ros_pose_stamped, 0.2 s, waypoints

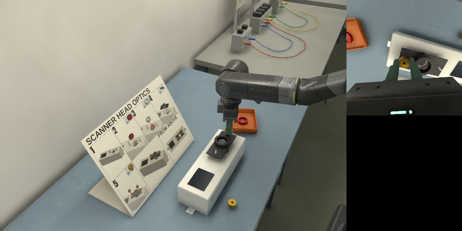R 576 25 942, -1 0 -100, -47 88 0, 24. Base. Camera 196 796 1666, 50 -61 -62, -79 -62 -3
pose: {position: {x: 0.5760, y: 0.0246, z: 0.9420}, orientation: {x: 0.240, y: -0.971, z: 0.000, w: 0.004}}
gripper: {position: 0.0243}
base: {forward: 0.0000, left: 0.0000, turn_left: 0.000}

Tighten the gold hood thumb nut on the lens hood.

pose: {position: {x: 0.5777, y: 0.0256, z: 0.9426}, orientation: {x: 0.221, y: -0.975, z: 0.000, w: 0.000}}
gripper: {position: 0.0393}
base: {forward: 0.0003, left: 0.0000, turn_left: 0.000}
